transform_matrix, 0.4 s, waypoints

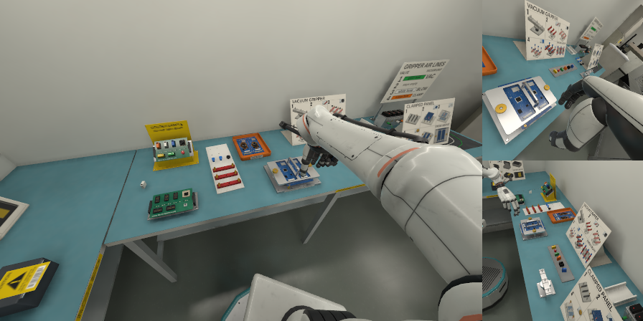R 567 56 193, 0 0 -100, 84 -54 0, 72, tips 21 20 176, 34 113 178, 9 113 178, -14 57 94, -31 55 84. Base. Head 18 42. Camera 20 183 667, 71 23 -67, 31 -95 0
matrix: 0.538 0.843 0.002 0.567 0.843 -0.538 0.000 0.056 0.001 0.002 -1.000 0.193; gripper: 0.072; thumb: 0.021 0.020 0.176; index: 0.034 0.113 0.178; middle: 0.009 0.113 0.178; ring: -0.014 0.057 0.094; little: -0.031 0.055 0.084
base: 0.000 0.000 0.000
head: 0.316 0.735

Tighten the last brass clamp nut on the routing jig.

done
